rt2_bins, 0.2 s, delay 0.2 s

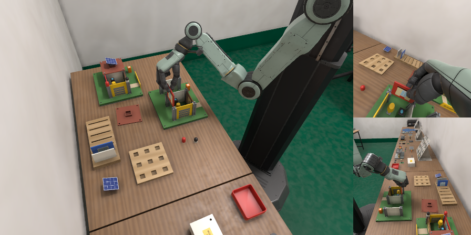R 305 -425 968, 16 18 -97, 84 -53 4, 0, tips 20 47 148, 30 65 150, 8 65 149, -14 52 67. Base. Camera 914 95 1675, -52 -41 -75, -63 78 1

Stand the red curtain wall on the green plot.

0 128 128 114 128 128 128 254 128 128 128 128 128 128 128 128 128 128 128 128 128 128 128
